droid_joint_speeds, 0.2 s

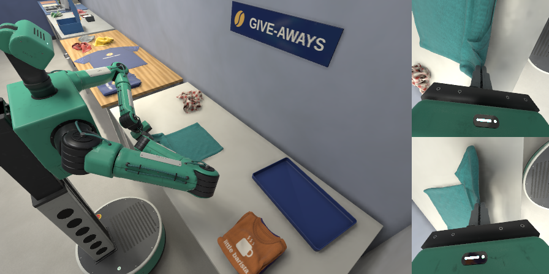R joints 67 40 -110 137 -153 89 21, 387 -140 79, 44 -2 -90, -89 9 -44, 2. L joints 75 29 -116 132 33 -85 19, 404 89 76, 44 0 -90, -89 8 -44, 2. Torso joints 707. Base. Camera 112 -840 950, 44 58 -69, 79 -61 0

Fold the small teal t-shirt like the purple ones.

[0.36, 0.01, 0.31, 0.07, 0.62, 0.16, -0.26, 0.96, 0.29, 0.13, 0.32, 0.10, 0.45, 0.02, -0.17, 1.00, -0.001, 0.000, 0.000, 0.00]
